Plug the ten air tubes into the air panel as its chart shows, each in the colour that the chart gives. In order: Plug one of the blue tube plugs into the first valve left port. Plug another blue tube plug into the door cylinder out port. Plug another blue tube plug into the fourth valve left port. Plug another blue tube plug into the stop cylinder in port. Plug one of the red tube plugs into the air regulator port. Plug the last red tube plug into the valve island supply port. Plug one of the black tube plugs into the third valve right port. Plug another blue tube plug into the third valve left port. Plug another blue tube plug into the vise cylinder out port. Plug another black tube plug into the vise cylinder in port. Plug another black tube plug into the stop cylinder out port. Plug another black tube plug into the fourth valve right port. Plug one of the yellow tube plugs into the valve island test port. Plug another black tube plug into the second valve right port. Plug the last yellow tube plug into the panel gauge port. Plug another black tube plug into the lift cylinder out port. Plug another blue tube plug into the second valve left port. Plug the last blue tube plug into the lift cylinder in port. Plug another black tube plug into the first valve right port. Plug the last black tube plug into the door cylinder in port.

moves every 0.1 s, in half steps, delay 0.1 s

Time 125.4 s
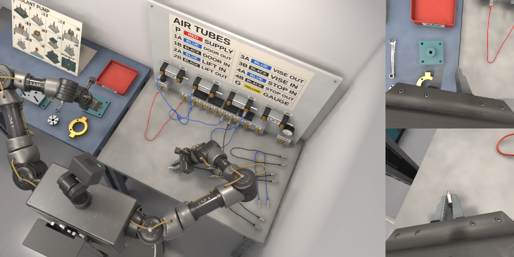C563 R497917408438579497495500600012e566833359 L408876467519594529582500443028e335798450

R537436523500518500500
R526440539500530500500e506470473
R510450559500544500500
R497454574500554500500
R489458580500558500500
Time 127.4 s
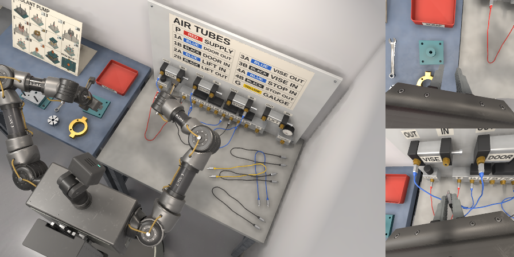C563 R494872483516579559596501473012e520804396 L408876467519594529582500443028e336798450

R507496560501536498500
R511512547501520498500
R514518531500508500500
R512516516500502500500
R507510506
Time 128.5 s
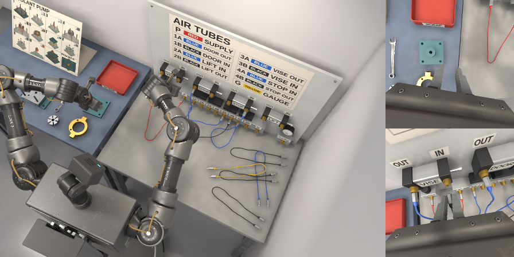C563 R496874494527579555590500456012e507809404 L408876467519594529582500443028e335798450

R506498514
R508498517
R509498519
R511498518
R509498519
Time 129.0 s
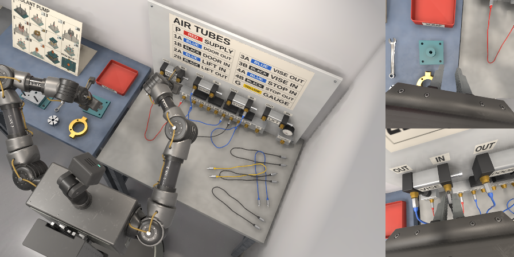C563 R498873498527579555590500456012e504811405 L408876467519594529582500443028e336798450

R509498519
hold
hold
R503498505
R500498500
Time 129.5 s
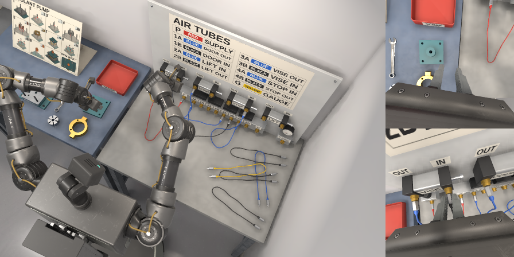C563 R498873499526580554590500456012e503811406 L408876467520594529582500443028e335798450

R499498498
hold
hold
R499496498500500500516
hold
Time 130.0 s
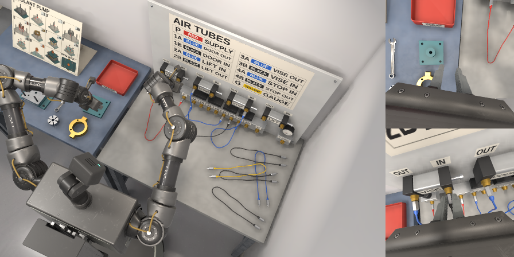C563 R498873499527579555590500456012e504811405 L408876467519594529582500443028e335798450

hold
hold
hold
R499496496
R493488488
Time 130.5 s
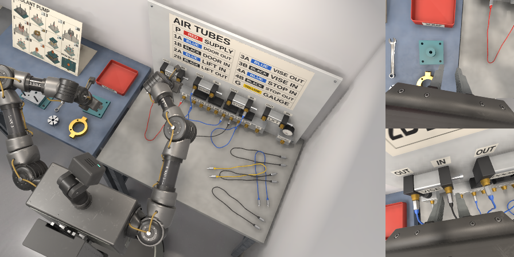C563 R498872498527579555590500456028e504810405 L408876467519594529582500443028e335798450

R485476479
R476470476501500502500
R459474490504500509500
R445484509506500514500
R431494530509500517500
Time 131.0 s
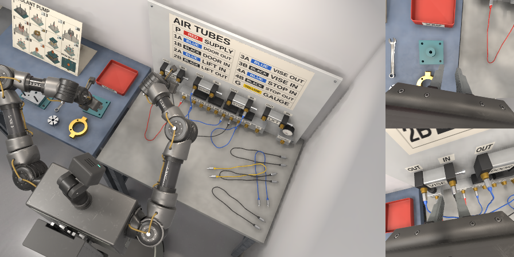C563 R490866496522579557590506456028e504806404 L408876467519594529582500443028e335798450

R428500539509500519500
R442502535508500517500
R464502523505500512500
R482500511
hold
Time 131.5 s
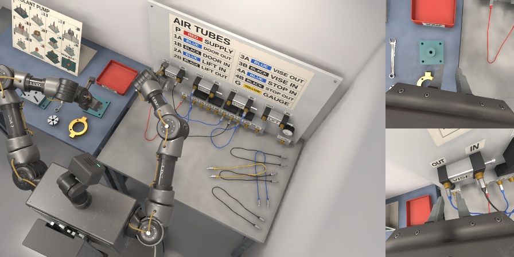C563 R477867503513578562588519457028e497810407 L408876467519594529582500443028e335798450

hold
hold
R499504502
R500508506
R502514513
R504518516
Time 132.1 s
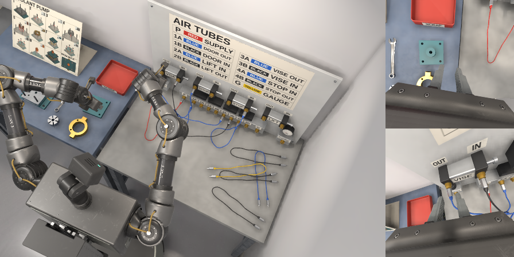C563 R477868504513578562588520457028e496812407 L408876467519594529582500443028e335798450

R503522518
R505520518
R502516513502500501500
R502510509
R501504504
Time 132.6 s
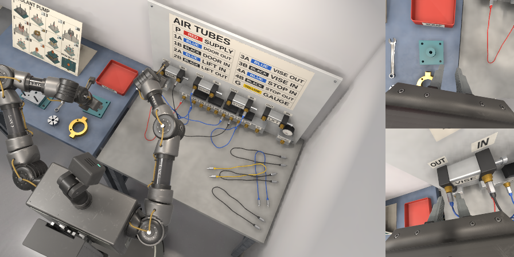C563 R478873508513577562588520457028e493816409 L408876467519594529582500443028e335798450

hold
hold
R500498500500500500472
hold
hold
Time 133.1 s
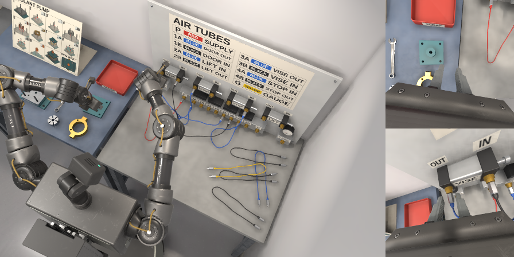C563 R478873509513577562588520457016e493816409 L408876467519594529582500443028e335798450

R500500500
hold
R503500505
R504500507
R505500510
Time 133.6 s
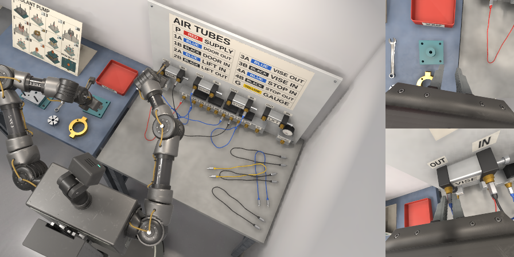C563 R478873509512578562588520457012e492817410 L408876467520594529582500443028e335798450

R507500512
R506500514
R507500512
R504500507
R501498502
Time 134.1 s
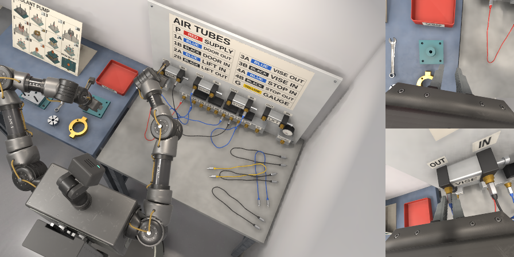C563 R478873509512578561588520457012e492817410 L408876467520594529582500443028e335798450

R499498502
hold
hold
R499498502502500499516
hold
hold
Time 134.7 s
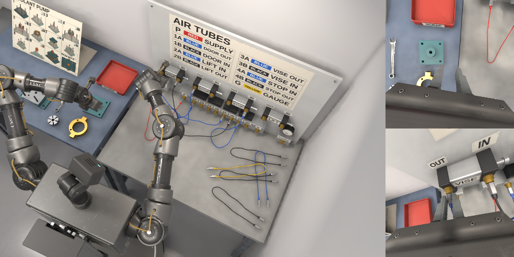C563 R478873509513577562588520457018e493816409 L408876467519594529582500443028e335798450

R500500500500500500500
R501500498
R498492491
R497484480
R502474465e530462484
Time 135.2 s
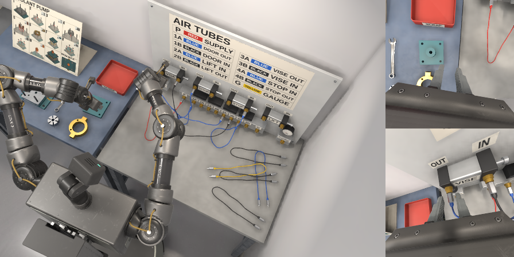C563 R478872507513577562588520457028e495815409 L408876467519594529582500443028e335798450

R512468451499500498500e542456477
R538470440496500493500
R563478435495500490500
R583486439493500490500
R591492445493500490500
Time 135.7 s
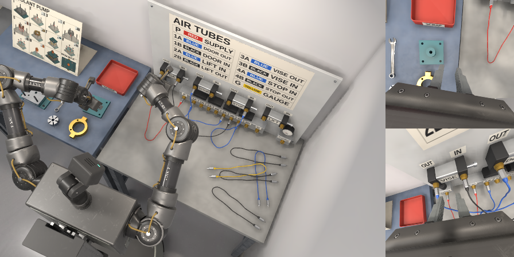C563 R489865492518578560589513457028e510805401 L408876467520594529582500443028e335798450

R591500460493500490500
R587506473495500488500
R580508482495500490500
R575508486495500490500
R559506490496500493500
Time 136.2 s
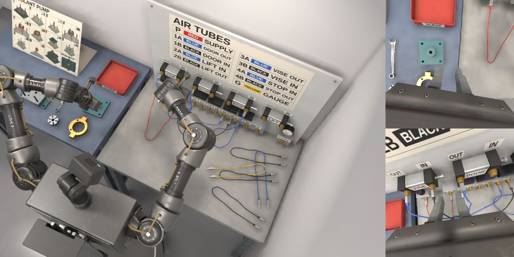C563 R511866485525579556590503457028e523804394 L408876467520594529582500443028e335798450

R540504493497500495500
R518502497
hold
hold
hold
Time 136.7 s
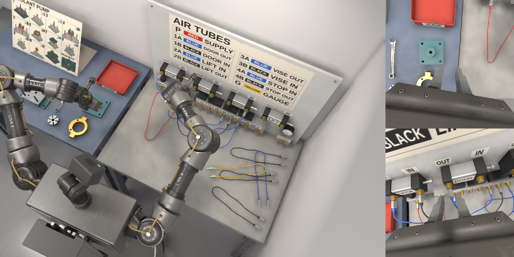C563 R516867484527579555590500457028e526804393 L408876467519594529582500443028e335798450

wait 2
R502502501
R503506505e495498503
R506514508
R507518512
R509522513
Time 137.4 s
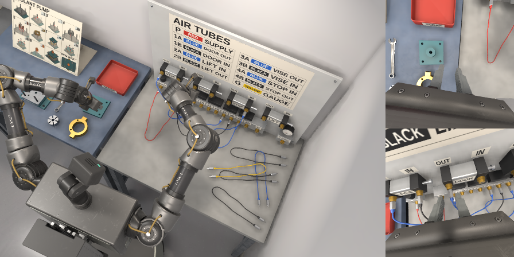C563 R517869486527579555590500456028e525805394 L408876467519594529582500443028e336798450

R509522513
R507518512
R504510509
R503504503
hold
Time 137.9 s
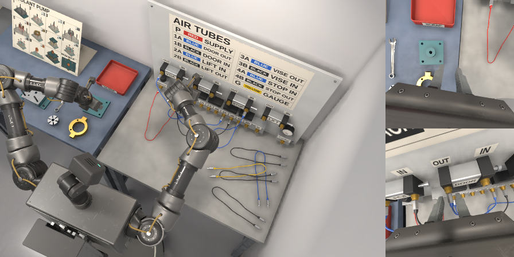C563 R518873489527579555590500456028e525808396 L408876467519594529582500443028e336798450

hold
hold
R498500499500500500472
hold
hold
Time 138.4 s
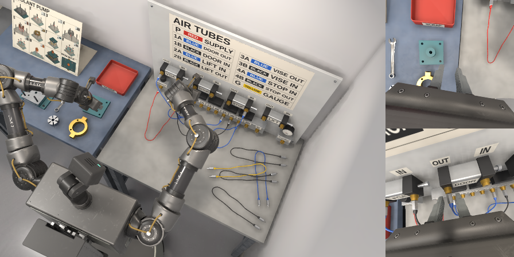C563 R518873489527579555590500456021e525808396 L408876467519594529582500443028e336798450

hold
hold
hold
R501500502
R503500505
R506500508
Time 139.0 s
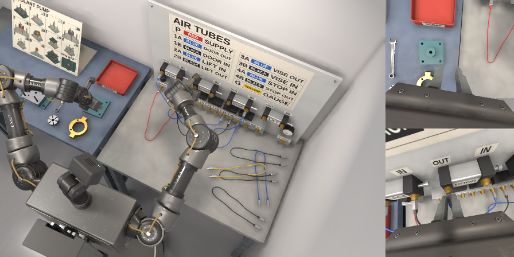C563 R518873489527579555590500457011e525808396 L408876467520594529582500443028e336798450

R507500512
hold
R507502512502502499500
R506502508
R504502501
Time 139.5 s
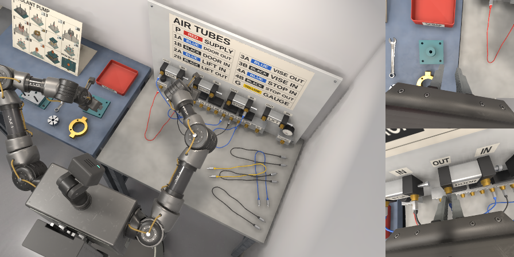C563 R518873489527580554590500456011e524809396 L408876466520594529582500443028e336798450

R501500498
R501500498
hold
hold
R501500498500500500517
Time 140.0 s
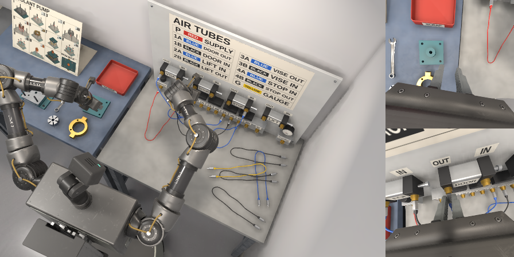C563 R518873489527579555590500456011e525808396 L408876467519594529582500443028e335798450

hold
hold
hold
hold
R500500500
R499496498
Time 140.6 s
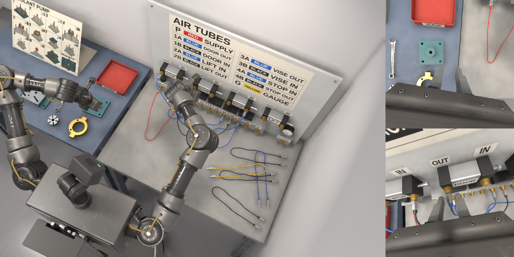C563 R519873489527579555590500456028e525808396 L408876467519594529582500443028e336798450

R495488490
R488478476
R480468461500502500500
R471464442498506501500
R462468422498510501500e498448470
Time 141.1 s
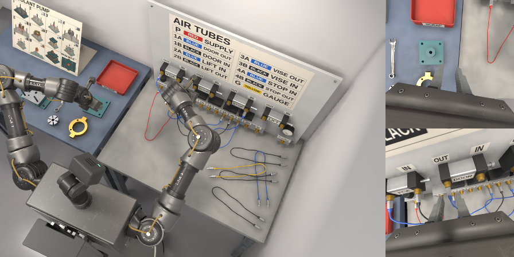C563 R515867481528579554589500455028e526803392 L408876467519594529582500443028e335798450

R454474407495512503500e482424463
R451478396493516504500e466414459
R449482391493518504500e458416459
R449486391493518504500e452420459
R450486392493518504500e448424456
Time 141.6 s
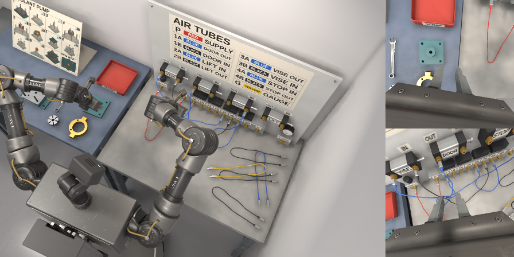C563 R502862455532582547582500443028e519783381 L408876467519594529582500443028e335798450

R449486389492520506500e448432456
R448486387490520505500e456444458
R449486389490518505500e463456464
R450488394492518506500e466462465
R452490394494518507500e469464464
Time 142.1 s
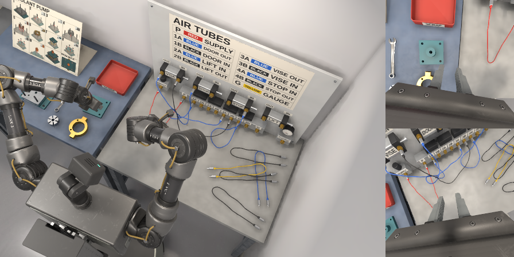C563 R489858426535586537572500430028e508769371 L408876467519594529582500443028e335798450

R460490409494516505500e472470467
R473492436495510503500e481478473
R483494464495506503500
R492498485
hold
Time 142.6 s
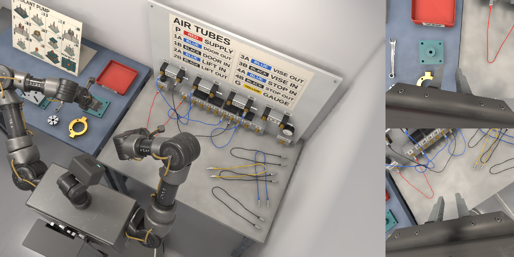C563 R482856412536588532566500425028e504764365 L408876467519594529582500443028e335798450

hold
hold
R501500498
B500500499
B500500496
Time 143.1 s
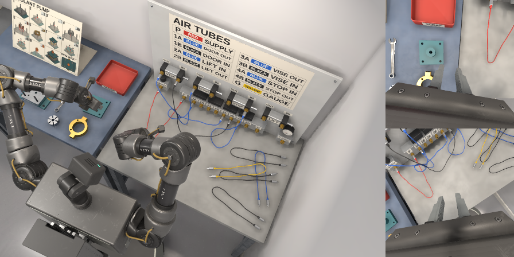C563 R482856412536588531566500425028e504764365 L408876467520594529582500443028e336798450

B500500489
B500500480
B500500472
B500500465
R502500499 L502500499 B500500457
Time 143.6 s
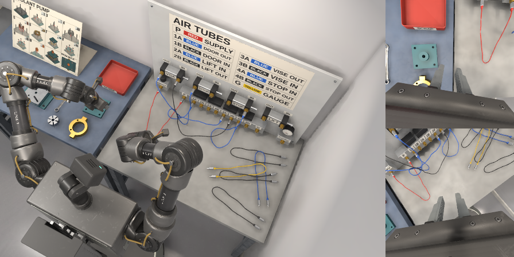C563 R489856406538588528559500420028e507764357 L419876467522594527577500436028e345798456

B500500450
L502500499 B500500445
B500500439
R501500498 B500500433
L502498499 B500500428
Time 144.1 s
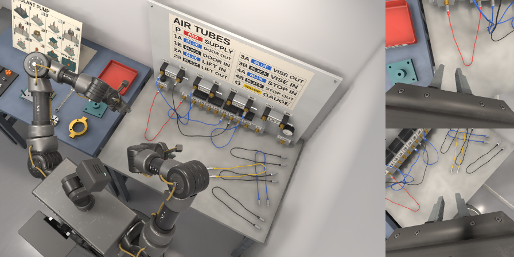C563 R504856388544588519541500409028e511764337 L449876462527594522562500421028e375798467

B500500425
B500500420
R501500498 B500500418
L500500500 B500500416
B500500415
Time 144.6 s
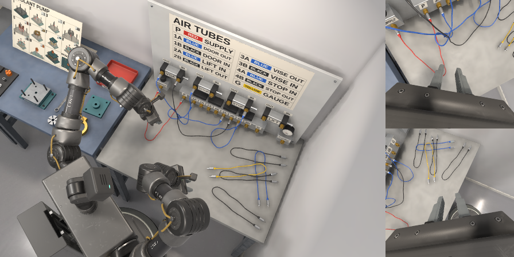C563 R517856359547588506512500401028e509764308 L487876446532594513536500407028e417798473

B500500415
B500500416
B500500418
B500500419
B500500422
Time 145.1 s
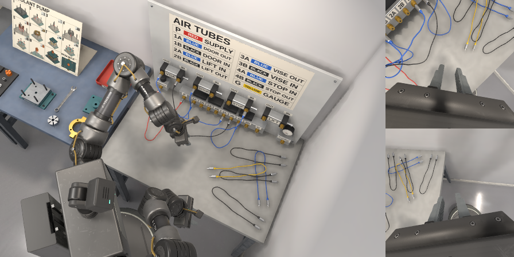C563 R521856326547588491481500402028e498764280 L519876418534594502506500400028e461798465

B500500427
B500500432
B500500437
B500500442
B501500449
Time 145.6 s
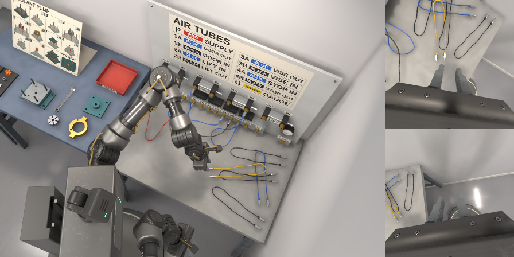C563 R517856299543588480458500409028e483764260 L538876389534594494481500402028e493798449

B501500455
L499500502 B500500462
R501498502 B499500470
R499498504 L497498503 B500500478
B500500486
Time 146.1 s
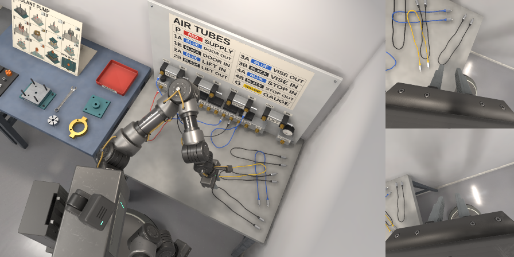C563 R513856286540588474446500416028e474764252 L545876373533594489468500405028e508798438

L499500502
B508500499
L499500502 B522500500
B537500500
B548500500
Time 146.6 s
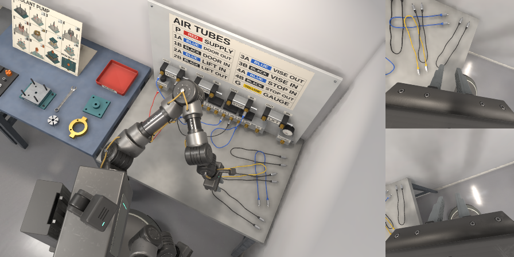C563 R519856284540588474445500416028e481764250 L552875371534594489467500405028e518798436

B554500500
B554500500
B547500500
B535500500
B520500500
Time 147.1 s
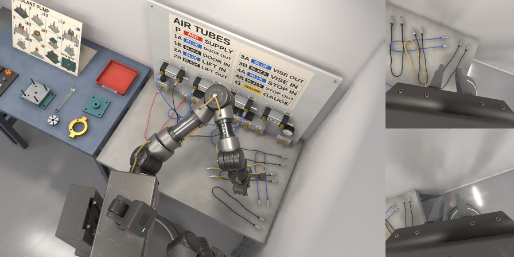C563 R547857281539588474445500416028e507764247 L580877367532594489467500405028e543798433

B506500504
B500500515
B499500530
R501500504 L499500504 B500500545
B500500558
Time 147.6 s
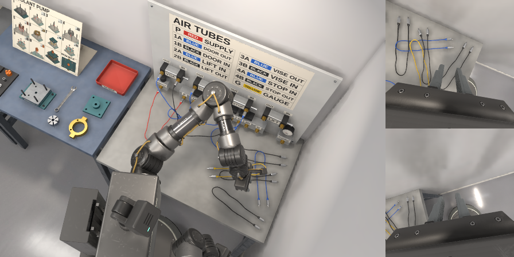C563 R550856288542588477452500412028e514764252 L576876377534594492475501403028e536798440

L503502505 B500500566
R498498501 B500500572
B500500572
L496498499 B500500570
B500500562
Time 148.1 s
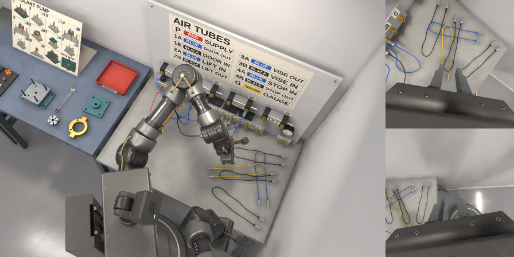C563 R556856316546588488476500403028e531764271 L559876408535594500500500400028e503799458

B500500553
B500500541
L501498496 B500500525
hold
R501500496 L504500495
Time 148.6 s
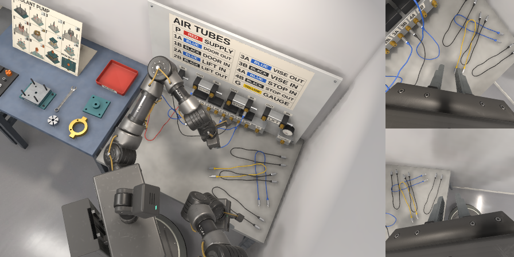C563 R556856330547588494489500401028e537764282 L547876422534594505513500401028e485798464

hold
R501500498
L499500502
hold
hold
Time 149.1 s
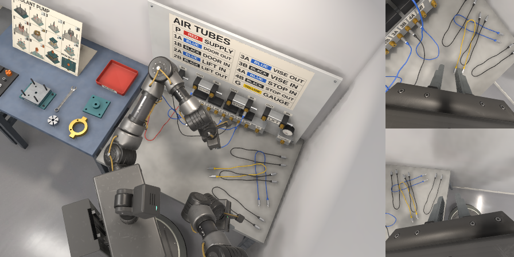C563 R557856329547588494488500401028e537764282 L548876421534594505513500401028e486798464

hold
L516504503
L536510506501500498500
L564520508500502494500
L586530506501502490500
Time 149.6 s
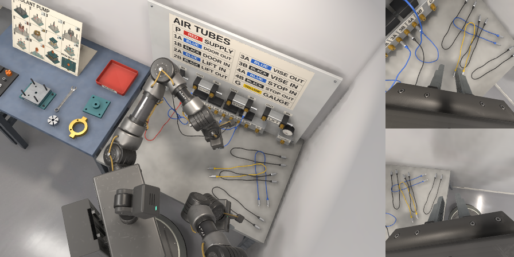C563 R557856329547588494488500401028e537764282 L555878422536593505512500401028e490801463

L600536500501504488500
L603538491501504488500e560532472
L603538476501504488500e565530463
L601538467502504486500e566532459
L598542464502504486500
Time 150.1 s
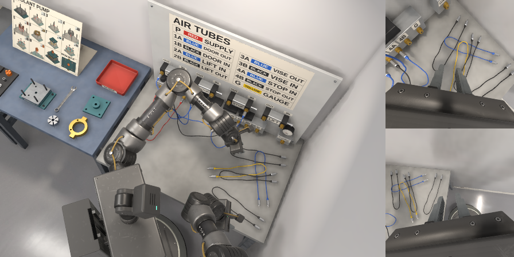C563 R557856329547588494488500401028e537764282 L581888419545589504509500400028e506810455

L596546470500504485500
L596548484500504485500
L595548503502504486500
L595548524502504486500
L595548538500504487500
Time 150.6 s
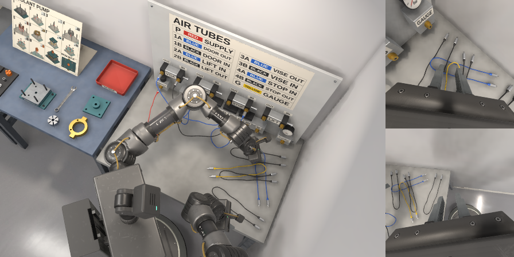C563 R557856329547588494488500401028e537764282 L606901417554584504506501400028e519823446

L592548542500504487500
L582544539500504487500
L563534527501504490500
L539520516
L519508506
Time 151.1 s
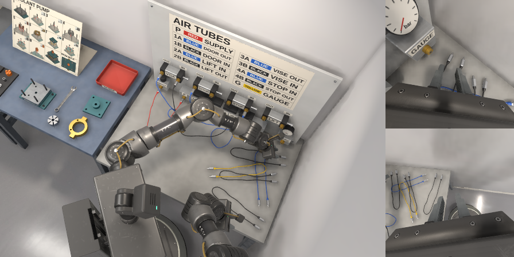C563 R557856329547588494488500401028e537764282 L625911425560580502503500400028e526836440

L506500502501500496500
hold
hold
L515510498
L530522496498502499500
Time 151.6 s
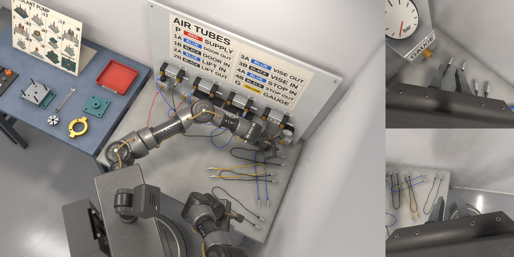C563 R557856329547588494488500401028e537764282 L627912426562579502503501400028e526837439

L541536495
L542540498500502500500
L528536498
L511526499
L502514501
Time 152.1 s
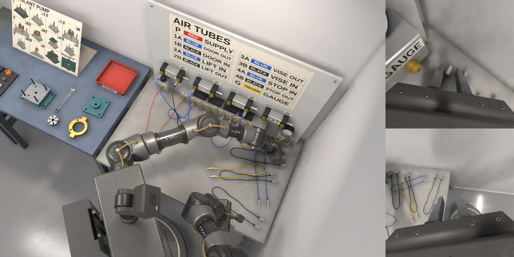C563 R557856329547588494488500401028e537764282 L635921425561579501501500400028e532847428

hold
hold
L500498500500500500472
hold
hold
hold
